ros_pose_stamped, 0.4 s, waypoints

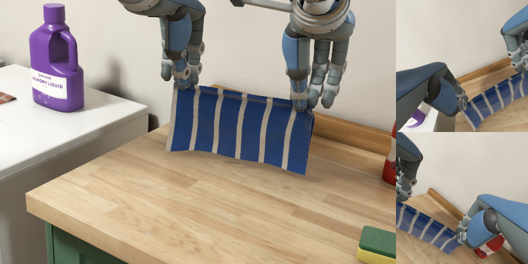R 866 -512 1095, 17 3 -99, 96 21 17, 0, tips 26 62 198, 38 82 200, 7 79 198, -22 81 194. L 814 -280 1093, 19 -4 -98, -96 -21 -18, 0, tips 26 -63 198, 37 -83 201, 7 -82 198, -22 -81 194. Camera -45 -854 1428, 78 48 -41, 55 -83 6
right_pose: {position: {x: 0.8661, y: -0.5119, z: 1.0951}, orientation: {x: 0.627, y: 0.775, z: 0.066, w: 0.056}}
right_gripper: {position: 0.0000}
right_thumb: {thumb_x: 0.0259, thumb_y: 0.0617, thumb_z: 0.1980}
right_index: {index_x: 0.0376, index_y: 0.0819, index_z: 0.2004}
right_middle: {middle_x: 0.0070, middle_y: 0.0791, middle_z: 0.1979}
right_ring: {ring_x: -0.0217, ring_y: 0.0808, ring_z: 0.1940}
left_pose: {position: {x: 0.8144, y: -0.2802, z: 1.0932}, orientation: {x: -0.772, y: 0.628, z: -0.088, w: 0.043}}
left_gripper: {position: 0.0000}
left_thumb: {thumb_x: 0.0257, thumb_y: -0.0633, thumb_z: 0.1977}
left_index: {index_x: 0.0372, index_y: -0.0831, index_z: 0.2008}
left_middle: {middle_x: 0.0075, middle_y: -0.0815, middle_z: 0.1984}
left_ring: {ring_x: -0.0217, ring_y: -0.0811, ring_z: 0.1939}

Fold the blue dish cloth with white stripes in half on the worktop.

right_pose: {position: {x: 0.8559, y: -0.5138, z: 1.0889}, orientation: {x: 0.626, y: 0.773, z: 0.078, w: 0.063}}
right_thumb: {thumb_x: 0.0286, thumb_y: 0.0866, thumb_z: 0.1887}
right_index: {index_x: 0.0361, index_y: 0.0665, index_z: 0.1944}
right_middle: {middle_x: 0.0074, middle_y: 0.0756, middle_z: 0.1960}
right_ring: {ring_x: -0.0217, ring_y: 0.0813, ring_z: 0.1940}
left_pose: {position: {x: 0.8048, y: -0.2824, z: 1.0875}, orientation: {x: -0.771, y: 0.628, z: -0.095, w: 0.051}}
left_gripper: {position: 0.0004}
left_thumb: {thumb_x: 0.0286, thumb_y: -0.0874, thumb_z: 0.1888}
left_index: {index_x: 0.0359, index_y: -0.0663, index_z: 0.1944}
left_middle: {middle_x: 0.0078, middle_y: -0.0771, middle_z: 0.1962}
left_ring: {ring_x: -0.0217, ring_y: -0.0810, ring_z: 0.1939}
